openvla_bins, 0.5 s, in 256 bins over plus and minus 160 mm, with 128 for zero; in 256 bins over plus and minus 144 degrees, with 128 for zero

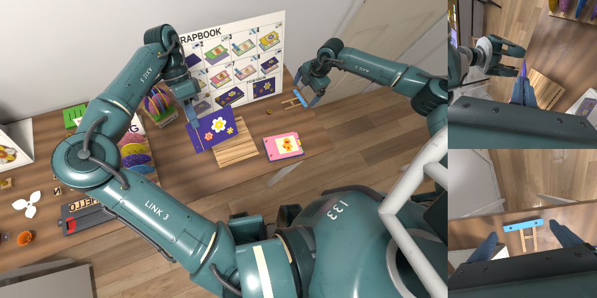R 326 -231 844, -4 37 93, 44 84 -31, 108. L -81 -72 573, 26 79 55, -41 -42 81, 2. Base. Camera 1596, 4 -36 -93

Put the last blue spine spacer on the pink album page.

127 136 147 128 128 128 238 128 128 128 128 128 128 1 128 128 128
